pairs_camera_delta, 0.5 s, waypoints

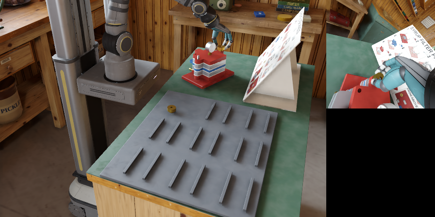R 245 -264 1375, 0 83 55, 98 -10 16, 17, tips 17 25 104, 21 52 105, 4 58 105. Base. Camera 657, -1 -84 -55

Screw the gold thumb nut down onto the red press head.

position x=+3 y=+2 z=-2 rotation rx=+0.0 ry=+20.8 rz=+13.2 grip=-15 thumb thumb_x=+1 thumb_y=+33 thumb_z=-17 index index_x=-4 index_y=-21 index_z=-10 middle middle_x=+1 middle_y=-18 middle_z=-8 | base forward=+0 left=+0 turn_left=+0.0
